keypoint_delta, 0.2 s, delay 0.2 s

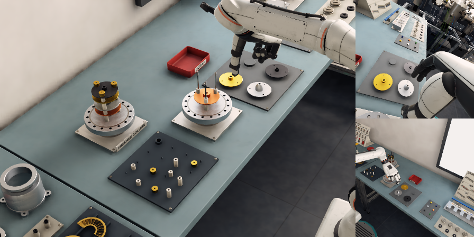R 162 932 1318, -11 99 10, 73 1 68, 82, tips 21 13 177, 33 117 178, 9 117 178, -14 57 94, -30 55 84. Base. Camera 1079, -3 66 75, 100 5 0

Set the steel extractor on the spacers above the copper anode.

R534569549536504477510502479t500507500i500497500m500497500r500500499l500500499 B500500500
